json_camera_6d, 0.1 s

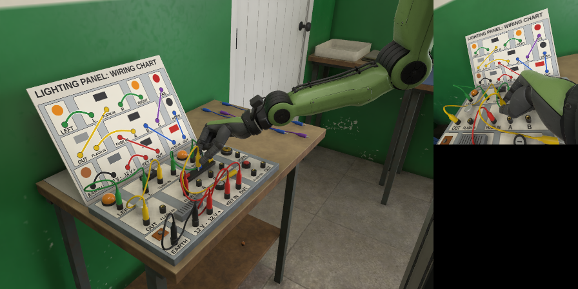R -39 32 821, -55 82 -15, -68 -34 65, 0, tips 15 37 125, 16 58 127, 7 45 63, -10 44 55. Camera 1332, 1 -88 -47
{"arm": {"position": [-0.039, 0.032, 0.821], "rotation": [-0.480, -0.459, -0.748, -0.681, -0.342, 0.647], "gripper": 0.000, "thumb": [0.015, 0.037, 0.125], "index": [0.016, 0.058, 0.127], "middle": [0.007, 0.045, 0.063], "ring": [-0.010, 0.044, 0.055]}}

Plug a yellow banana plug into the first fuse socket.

{"arm": {"position": [-0.039, 0.032, 0.822], "rotation": [-0.477, -0.461, -0.748, -0.681, -0.344, 0.646], "gripper": 0.000, "thumb": [0.017, 0.054, 0.119], "index": [0.019, 0.041, 0.121], "middle": [0.007, 0.045, 0.063], "ring": [-0.010, 0.044, 0.055]}}
